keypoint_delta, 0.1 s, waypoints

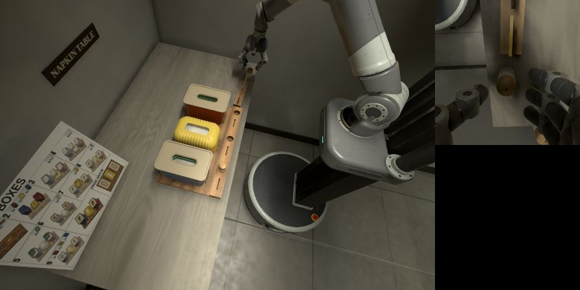R 241 738 930, 0 100 0, -94 0 33, 50, tips 0 -38 176, 30 36 178, 0 35 178, -30 36 178. Base. Camera 836, 6 88 48, 100 -7 0

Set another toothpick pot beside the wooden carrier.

R500508500496499501504499498t500502500i500500500m500499500r500500500 B500500501
